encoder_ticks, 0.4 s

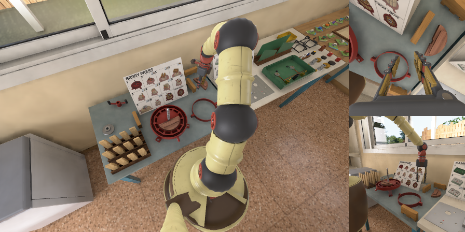R joints 25 28 26 81 1 45 116, 603 -268 911, -1 1 -100, 62 -78 -2, 45. Torso joints 234. Base. Camera 38 163 1707, 43 -18 -88, -38 -93 0
2337,2369,2348,2968,2056,2563,3363,45,234,0,0,2048

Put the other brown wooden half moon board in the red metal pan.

2376,2521,2308,2816,2050,2591,3497,45,234,0,0,2048
